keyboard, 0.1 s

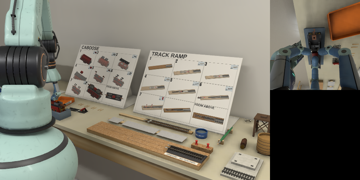R -386 384 1130, -3 100 -3, 93 4 36, 18, tips 0 -20 133, 17 9 133, -9 6 129. Base. Camera 451, -1 29 96, 100 2 0

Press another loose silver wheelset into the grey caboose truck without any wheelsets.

> a1 r1 s1 l1 z6 thumb 0 -1 0 index 1 1 0 middle -1 1 0
